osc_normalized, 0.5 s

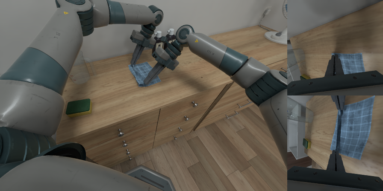R 540 183 34, -44 47 -77, 53 -55 -64, 2. L 665 320 30, -32 33 -89, 61 -64 -46, 3. Camera 128 30 455, 59 24 -77, 38 -92 0

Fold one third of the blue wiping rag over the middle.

[0.011, -0.008, -0.030, 0.072, 0.090, -0.024, 0.93, 0.003, -0.004, -0.015, 0.044, 0.061, -0.015, 0.91]
